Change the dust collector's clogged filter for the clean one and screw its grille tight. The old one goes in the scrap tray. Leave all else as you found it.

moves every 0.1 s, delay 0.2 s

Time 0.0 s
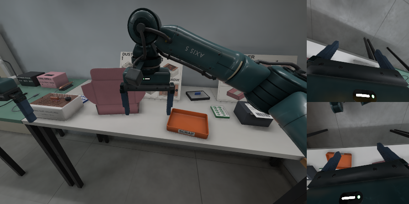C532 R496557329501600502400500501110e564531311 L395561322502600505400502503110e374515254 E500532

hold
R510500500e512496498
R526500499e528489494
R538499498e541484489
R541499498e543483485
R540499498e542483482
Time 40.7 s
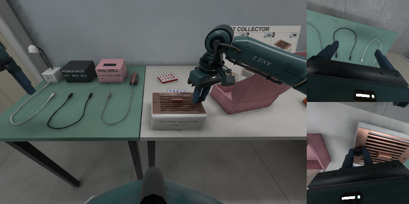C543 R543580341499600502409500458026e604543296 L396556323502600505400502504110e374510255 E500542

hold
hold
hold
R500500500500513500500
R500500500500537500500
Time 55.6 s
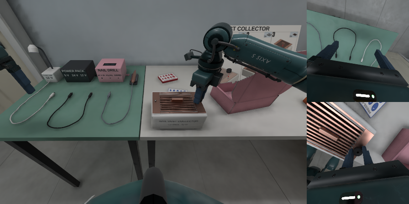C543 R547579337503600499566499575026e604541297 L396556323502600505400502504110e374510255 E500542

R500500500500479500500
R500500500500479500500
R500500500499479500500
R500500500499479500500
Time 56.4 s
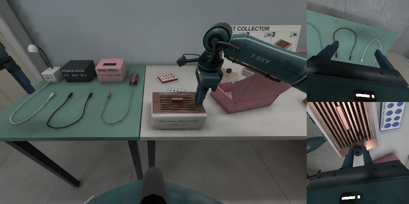C543 R547579339503600500510500599026e604541297 L396556323502600505400502504110e374510255 E500542

hold
hold
R500500500500497500500
R500500500500479500500
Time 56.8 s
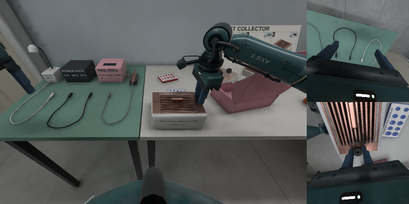C543 R547579339503600500491501600026e603542297 L396556323502600505400502504110e374510255 E500542

R500500500499457500500
R500500500499445500500
R500500500499442499500
R500500500499441499500
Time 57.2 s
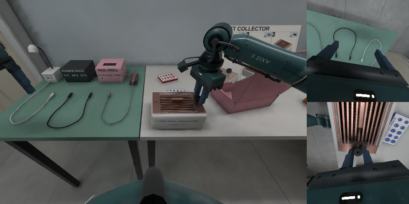C543 R547579340503600501461501592026e604542297 L396556323502600505400502504110e374510255 E500542

R500500500498441499500
R500500500498442499500
R500500500498442500500
R500500500499444500500
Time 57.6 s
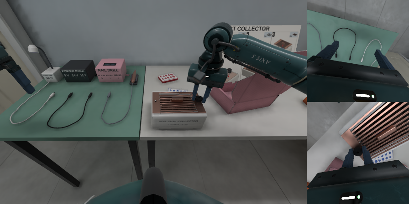C543 R545579341503600502405502531026e604542297 L396556323502600505400502504110e374510255 E500542

R500500500499463500500
R500500500500485500500
hold
hold
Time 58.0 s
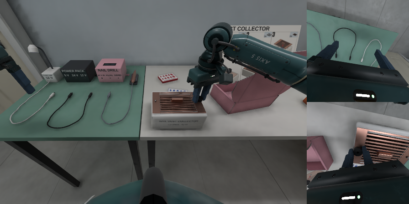C543 R544579341501600502408502460026e603542297 L396556323502600505400502504110e374510255 E500542

R500499500
R500498500e501494500
hold
hold
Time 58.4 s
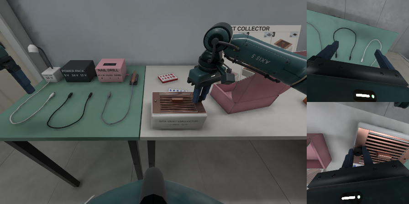C543 R543579341501600502410502457026e603542297 L396556323502600505400502504110e374510255 E500542

hold
R500500500500500500515
hold
hold
hold
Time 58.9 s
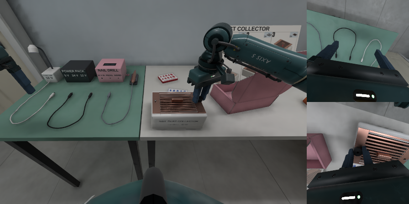C543 R543579341501600502410502457027e604541296 L396556323502600505400502504110e374510255 E500542

hold
hold
R500500500500509500500
R500500500501532500500
R500500500501552500500
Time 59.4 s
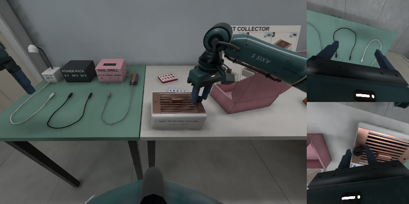C543 R544579341501600502410502457041e604541297 L396556323502600505400502504110e374510255 E500542

R500500500501560500500
R500500500501561500500
R500500500501561500500
R500500499501561500500
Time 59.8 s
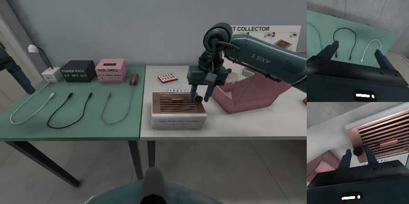C543 R545579341503600502402502520041e604541297 L396556323502600505400502504110e374510255 E500542

R500500500501561500500
R500500500502562500500
R500500500502562500500
R500500500501561501500
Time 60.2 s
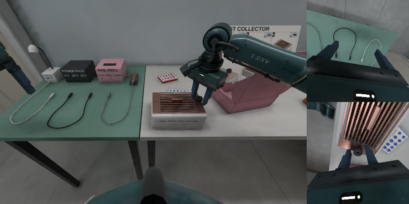C543 R547579340504600500454501589041e603542297 L396556323502600505400502504110e374510255 E500542

R500500500501561501500
R500500500501561500500
R500500500501561500500
R500500500501552500500
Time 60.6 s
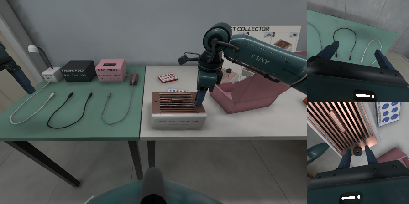C543 R547579338503600499541500591041e603542297 L396556323502600505400502504110e374510255 E500542

R501500500501529500500
hold
R500500501500501500500
hold
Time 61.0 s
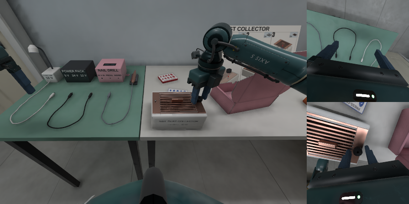C543 R546579337502600498590499544041e603542297 L396556323502600505400502504110e374510255 E500542

hold
hold
R500500500500500500496
hold
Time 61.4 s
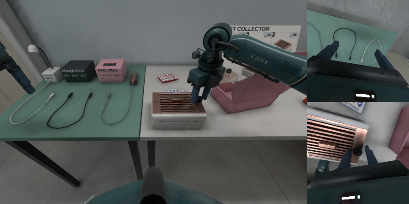C543 R546579337502600498590499543041e603542297 L396556323502600505400502504110e374510255 E500542

R500500500500500500496
hold
R500500500500500500496
hold
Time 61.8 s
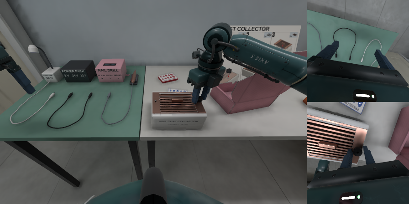C543 R546579337502600498590499543033e603542297 L396556323502600505400502504110e374510255 E500542

R500500500500500500496
hold
R500500500500500500496
hold
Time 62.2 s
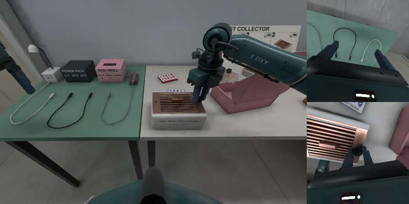C543 R546579337502600498590499543026e603542297 L396556323502600505400502504110e374510255 E500542

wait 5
R500500500500492500500
R500500500500470500500
R500500500499451500500
R500500500499444500500
R500500500499443500500
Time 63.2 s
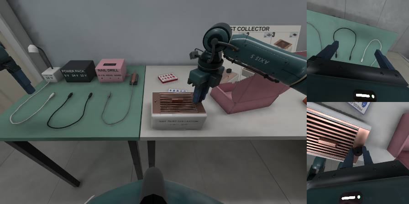C543 R546579337502600499581499559026e603542297 L396556323502600505400502504110e374510255 E500542

R500500500499443500500
R500500500499443500500
R500500500499443500500
R500500500499443499500
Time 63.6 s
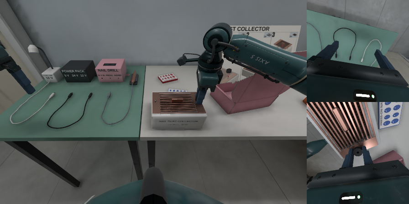C543 R547579339503600500511500599026e603543297 L396556323502600505400502504110e374510255 E500542

R500500500498442499500
R500500500498442499500
R501500500498442500500
R501500500499443500500
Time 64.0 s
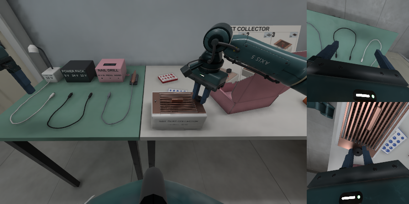C543 R546579340503600502434501575026e603543297 L396556323502600505400502504110e374510255 E500542

R501500500499443500500
R500500500499443499500
R500500500499452499500
R500500500499473499500
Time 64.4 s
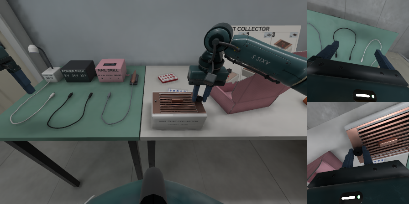C543 R545579341501600502400501501026e604543297 L396556323502600505400502504110e374510255 E500542

hold
R500500500500499500500
hold
hold
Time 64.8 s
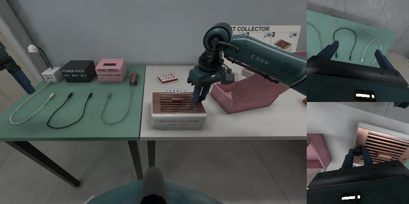C543 R544579341501600502409502458026e603543297 L396556323502600505400502504110e374510255 E500542

R500498500e501494500
hold
hold
hold
hold
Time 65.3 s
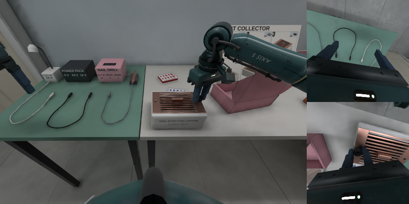C543 R543578341501600502410502457026e604541297 L396556323502600505400502504110e374510255 E500542

R500500500500500500515
hold
hold
hold
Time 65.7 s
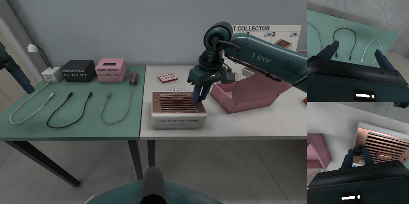C543 R543578341501600502410502457033e604541297 L396556323502600505400502504110e374510255 E500542

hold
hold
R500500500500509500500
R500500500501532500500
R500500500501552500500
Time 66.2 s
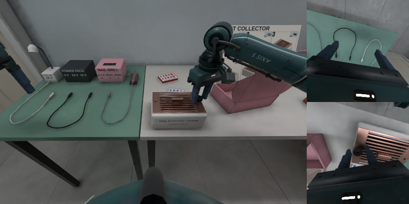C543 R544578341501600502409502459041e604541297 L396556323502600505400502504110e374510255 E500542

R500500500501560500500
R500500500501561500500
R500500500501561500500
R500500500501561501500
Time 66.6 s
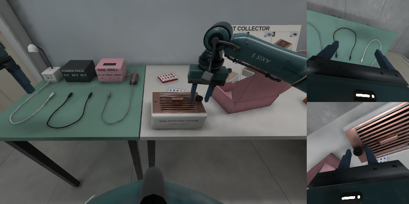C543 R545578341503600502405502531041e604541297 L396556323502600505400502504110e374510255 E500542

R499500500501562501500
R500500500501562500500
R500500500501561500500
R500500500502562500500
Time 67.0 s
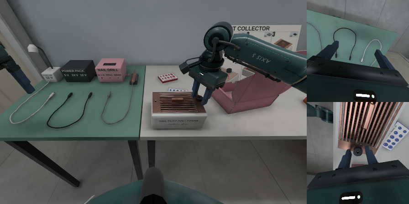C543 R547578340503600500465501594041e603542297 L396556323502600505400502504110e374510255 E500542

R500500500501562500500
R500500500501561500500
R500500500501561500500
R500500500501552500500
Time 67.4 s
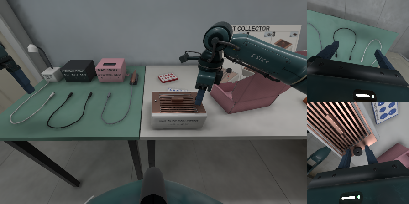C543 R547578338503600499551499586041e603542297 L396556323502600505400502504110e374510255 E500542

R500500500501529500500
R500500500500509500500
R501500500500501500500
hold
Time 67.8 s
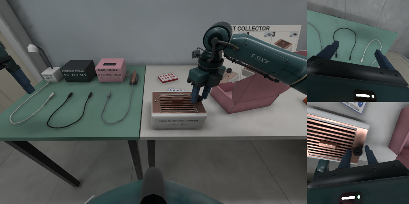C543 R546578337502600499590498543041e603542297 L396556323502600505400502504110e374510255 E500542

hold
hold
R500500500500500500496
hold
R500500500500500500496
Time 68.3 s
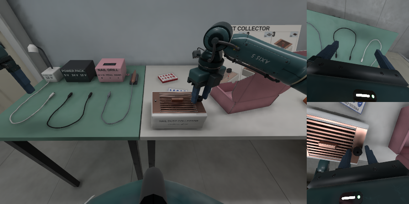C543 R546578337502600499590498543041e603542297 L396556323502600505400502504110e374510255 E500542

hold
R500500500500500500496
hold
R500500500500500500496
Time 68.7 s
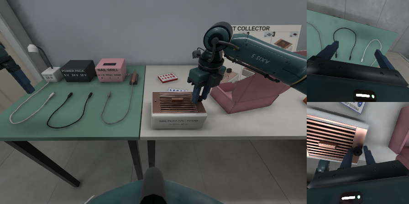C543 R546578337502600499590499543030e603542297 L396556323502600505400502504110e374510255 E500542

hold
R500500500500500500496
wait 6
R500500500500491500500
R500500500499470500500
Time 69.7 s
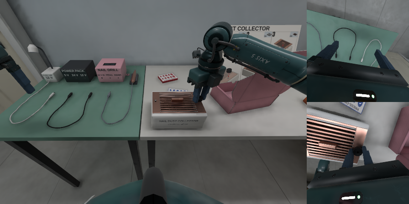C543 R546578337502600499590499543026e603542297 L396556323502600505400502504110e374510255 E500542

R500500500499452500500
R500500501499444500500
R500500501499443500500
R500500501499443500500
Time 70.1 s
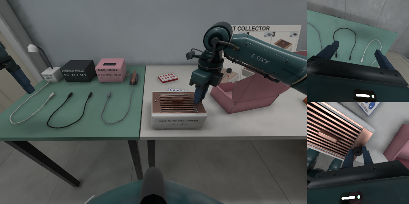C543 R547578337503600499568499574026e603542297 L396556323502600505400502504110e374510255 E500542

R500500500499443500500
R500500500499443500500
R500500500499443500500
R500500500499442499500
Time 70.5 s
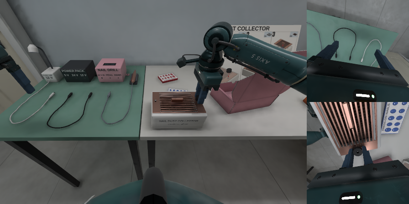C543 R547578339503600500491500600026e603543297 L396556323502600505400502504110e374510255 E500542

R500500500498442499500
R500500500498443499500
R500500500498443500500
R500500500499443500500
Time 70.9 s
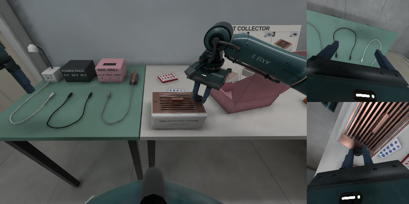C543 R546578341503600502420501560026e603543297 L396556323502600505400502504110e374510255 E500542

R500500500499443500500
R500500500499451499500
R500500500499472499500
hold
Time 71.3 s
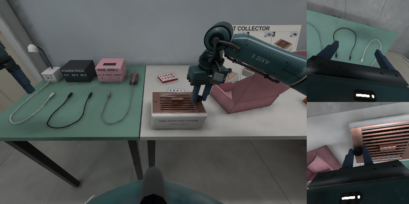C543 R544578341501600502404501472026e603543297 L396556323502600505400502504110e374510255 E500542

hold
R500499500500500500500
Re501494500
hold
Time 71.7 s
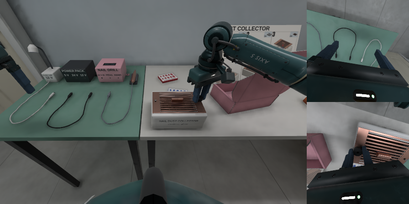C543 R543578341501600502410502457026e603543297 L396556323502600505400502504110e374510255 E500542

hold
hold
hold
R500500500500500500515
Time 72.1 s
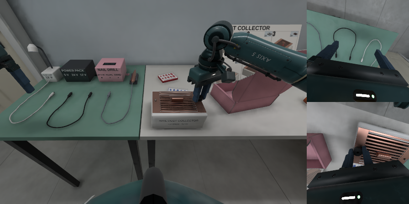C542 R544579338501600502410502457026e604543294 L397557319502600505400502503110e375511251 E500542

hold
hold
hold
hold
hold
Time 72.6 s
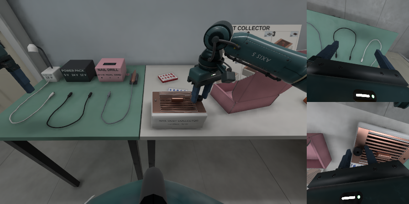C542 R544579338501600502410502457041e604543294 L397557319502600505400502503110e375511251 E500542

R500500500500507500500
R500500500501530500500
R500500500501551500500
R500500500501560500500
R500500499501561500500
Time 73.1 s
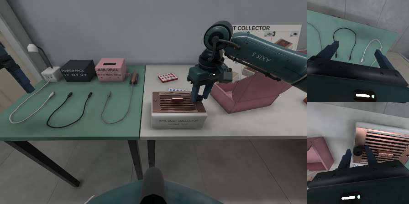C542 R544579338502600502404502474041e604543294 L397557319502600505400502503110e375511251 E500542

R500500499501561500500
R500500500501561501500
R499500501501561501500
R500500500501562500500
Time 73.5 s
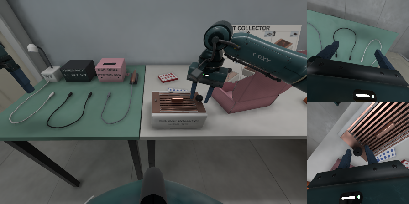C542 R546579338503600501418502558041e604543294 L397557319502600505400502503110e375511251 E500542

R500500500501562500500
R500500500501561500500
R500500500501561500500
R500500500501561500500
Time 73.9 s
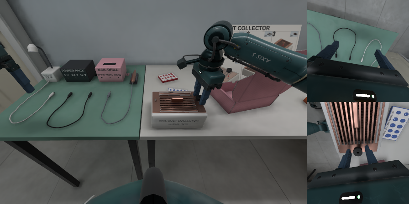C542 R547579336503600500494500600041e604543294 L397557319502600505400502503110e375511251 E500542

R501500500501562500500
R501500499501555500500
R500500499501532500500
R499500500
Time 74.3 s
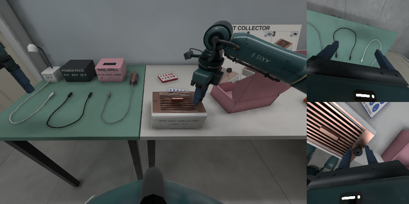C542 R546579335502600499575499567041e604544295 L397557319502600505400502503110e375511251 E500542

hold
R500500501
hold
hold
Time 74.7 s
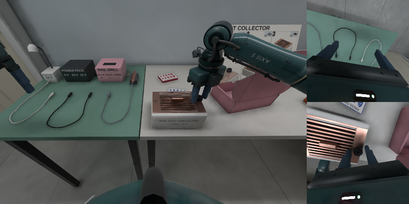C542 R546579334502600499590499543041e604544295 L397557319502600505400502503110e375511251 E500542

R500500500500500500496
hold
R500500500500500500496
R500500500500500500496
R500500500500500500496
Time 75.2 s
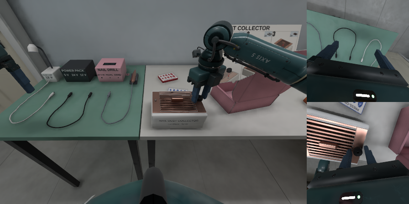C542 R546579334502600499590499543035e604544295 L397557319502600505400502503110e375511251 E500542

R500500500500500500496
R500500500500500500496
R500500500500500500496
R500500500500500500496
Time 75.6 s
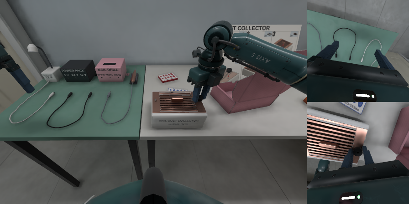C542 R546579334502600499590499543027e604544295 L397557319502600505400502503110e375511251 E500542

hold
R500500500500500500496
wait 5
R500500500500493500500
R500500500499472499500
R500500500499453499500
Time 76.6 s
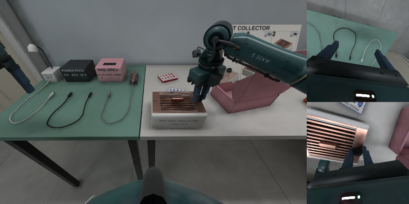C542 R546579334502600499590499544026e604544295 L397557319502600505400502503110e375511251 E500542

R500500500499445500500
R500500500499443500500
R500500499499442500500
R500500499499442500500
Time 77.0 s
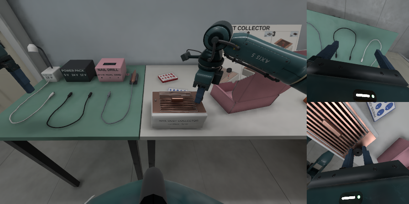C542 R547579335503600500543499590026e603544295 L397557319502600505400502503110e375511251 E500542

R500500499498442500500
R500500500498443500500
R500500500498443499500
R500500500499443499500
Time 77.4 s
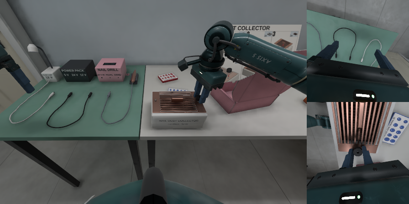C542 R547579337503600501461500592026e604544294 L397557319502600505400502503110e375511251 E500542

R500500500499443500500
R500500500498442500500
R500500500498442499500
R500500500499443499500
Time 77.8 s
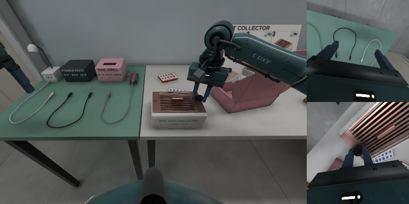C542 R545579338502600502406501533026e604544294 L397557319502600505400502503110e375511251 E500542

R500500500499450500500
R500500500499471500500
R501500500500490500500
hold
